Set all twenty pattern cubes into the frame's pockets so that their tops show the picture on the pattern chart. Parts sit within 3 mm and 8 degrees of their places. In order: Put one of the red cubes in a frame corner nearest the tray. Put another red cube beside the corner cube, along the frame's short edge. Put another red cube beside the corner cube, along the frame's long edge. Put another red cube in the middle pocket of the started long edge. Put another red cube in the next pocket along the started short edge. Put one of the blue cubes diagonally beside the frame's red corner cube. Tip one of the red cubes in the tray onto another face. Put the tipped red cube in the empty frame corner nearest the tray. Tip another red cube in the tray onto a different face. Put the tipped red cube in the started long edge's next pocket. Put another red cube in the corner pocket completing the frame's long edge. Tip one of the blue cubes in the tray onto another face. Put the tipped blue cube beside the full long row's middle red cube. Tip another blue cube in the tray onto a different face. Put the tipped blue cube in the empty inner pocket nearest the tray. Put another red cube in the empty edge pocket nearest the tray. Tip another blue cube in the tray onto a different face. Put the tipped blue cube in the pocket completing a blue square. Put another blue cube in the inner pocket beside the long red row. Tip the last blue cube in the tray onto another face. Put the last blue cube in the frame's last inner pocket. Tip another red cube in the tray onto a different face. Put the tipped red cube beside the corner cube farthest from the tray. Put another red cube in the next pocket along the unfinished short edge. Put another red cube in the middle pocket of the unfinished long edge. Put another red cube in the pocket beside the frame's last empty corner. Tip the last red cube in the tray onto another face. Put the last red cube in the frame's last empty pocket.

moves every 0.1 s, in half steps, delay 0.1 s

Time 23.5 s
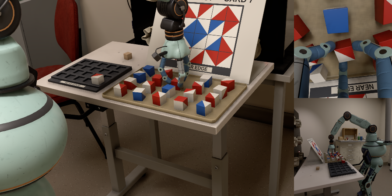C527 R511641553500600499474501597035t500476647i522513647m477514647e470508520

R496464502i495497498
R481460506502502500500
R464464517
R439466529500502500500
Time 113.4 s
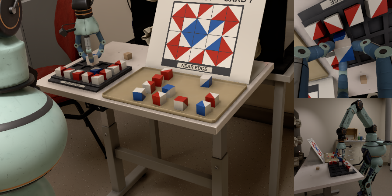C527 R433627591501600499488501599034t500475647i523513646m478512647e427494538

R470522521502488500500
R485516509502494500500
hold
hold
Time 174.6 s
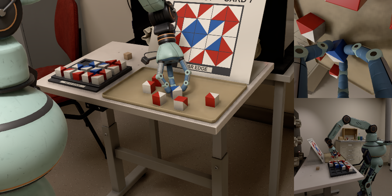C527 R508643541509585448578527556027t500472646i510505645m478513647e466523532

Rt500496501i502501500m498500500
Rt500496501
Rt500496500i501501501m498501499
hold
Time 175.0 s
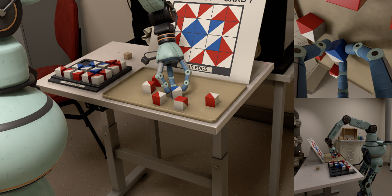C527 R508643541509585448578527556033t500467647i512506645m476514647e466523532

Rt500499500i499500500m498501500
Ri500500501m497502500
hold
Rm497502500
R500496500t500503500i513507500m500500501
R500482500i514508500
R500464502m501499500
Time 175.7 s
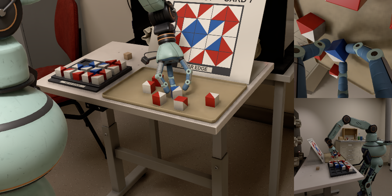C527 R508643541509585448578527556038t500467647i514508647m472516646e466522532

R498450504
R497444506500502500500i503502500
R500464502506508499500
R500488498512518495500
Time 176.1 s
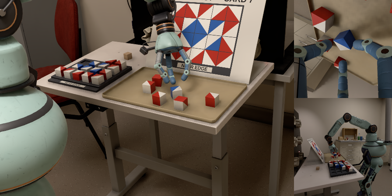C527 R508633542509585448578526556044t500469646i526515647m473515646e464515531

R503500494519534494500
R501502490525546492500
R501504488531556489500
R501504488531562487500
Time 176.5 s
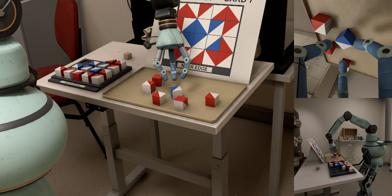C527 R508632542502591458591516539045t500469646i527515647m473515646e465510526

R501504488529564489500
R501506488529566489500
R501506490527568488500
R499506490525566490500
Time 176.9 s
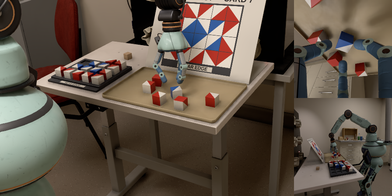C527 R508633540497598480600502494045t500469646i527515647m473515646e468503519

R499506490521558492500
R499506492517548491500
R499504494510536495500
R500504496506522497500
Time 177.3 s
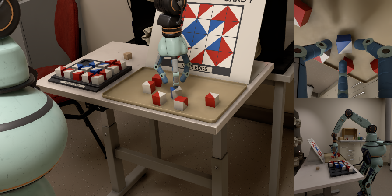C527 R508634538499600497588499452045t500469646i527515647m473515646e469498514

hold
R500500500
R500500500500500500500
hold
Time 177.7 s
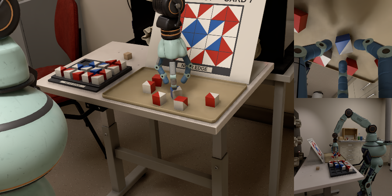C527 R508635538500600500582500443045t500469646i527515647m473515646e469498513

R500502500
R500512500
R500524500500502500500
R500528500
R500524500
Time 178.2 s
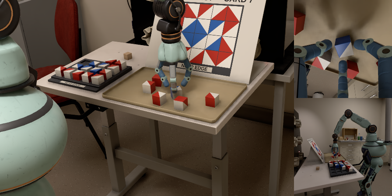C527 R508638538500600500582500442045t500469646i527515647m473515646e470500513

R500514500
hold
hold
Rt500505500i495497500m504498500
hold
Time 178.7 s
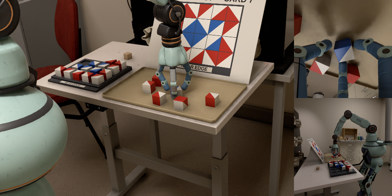C527 R508641538500600500582500442045t500469646i527515647m473515646e471502514

Rt500505500i495497500m504498500
Rt500505500i495497500m504498500
Rt500501500i499500500m501499500
Rt500503499i495497498m504498499
R500498500t500504498i494496497m506497498
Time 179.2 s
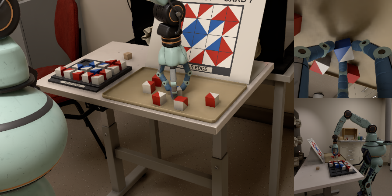C527 R508641538500600500582500442036t500474647i522513647m477513647e471502514

R500482500t500506498i493495497m507496497
R498466502500498500500
R485464511500488500500i493496498m506496498
R470468525500476502500
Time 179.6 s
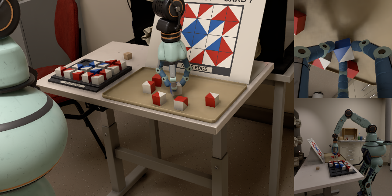C527 R508636538500600500583500444034t500475647i522512647m478513646e470499513

R450472546500458502500
R432476560500442500500
R417478573500430500500
R407480580500424500500
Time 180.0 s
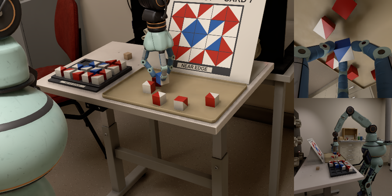C527 R496630549500600500597500476034t500475647i521512647m478513647e462494517

R404482584500420500500
R406486582500420502500
R404488584500418502500
R404490584500420500500
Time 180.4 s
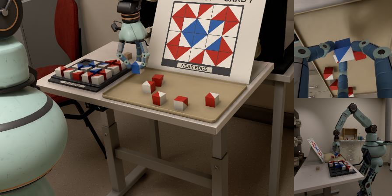C527 R475627566500600500593500535034t500475647i521512647m478513647e450491525

R406494582500422500500
R406498584500422502500
R406500584502422502500
R406502582502424502500
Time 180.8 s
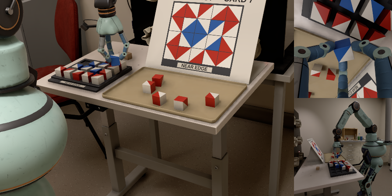C527 R454626585501600499557500582034t500475647i521512647m478513647e438493534

R406506582500426500500
R408508582500426500500
R417512573502436500500
R430516560502448502500
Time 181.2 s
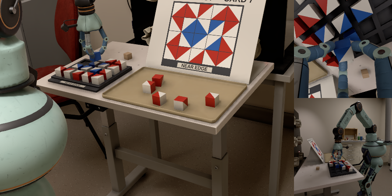C527 R434627602501600500505500600034t500475647i521512647m478513647e426500542

R452518542502464502500
R470518525502476500500
R487510513
hold
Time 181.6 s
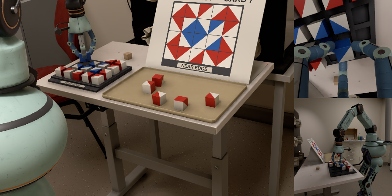C527 R424631610500600500480500598034t500475647i521512647m478513647e420507547

hold
hold
hold
R500514500
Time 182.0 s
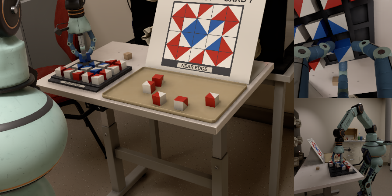C527 R424631610500600501480499598034t500475647i521512647m478513647e420507547

R498528498500502498500
R498530500
R500524500
R502516500
